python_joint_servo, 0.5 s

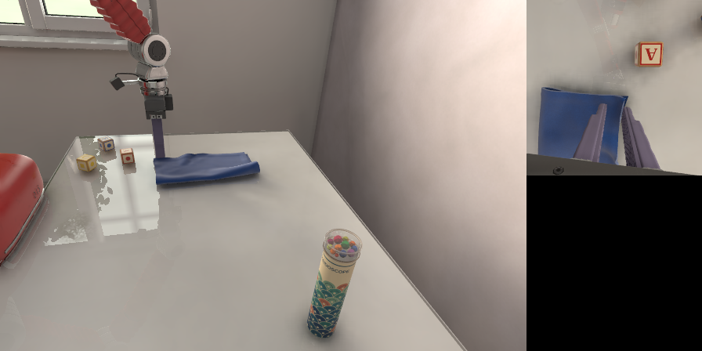R joints -32 27 117 0 37 28, 434 255 45, 0 0 -100, -6 100 0, 24. Camera 493 -580 455, 25 82 -51, 97 -25 7
arm.servo_j([-0.551, 0.465, 2.038, 0.002, 0.641, 0.488])
arm.gripper.move(0.024)

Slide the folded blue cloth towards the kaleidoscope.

arm.servo_j([-0.387, 0.495, 1.925, 0.006, 0.722, 0.321])
arm.gripper.move(0.040)
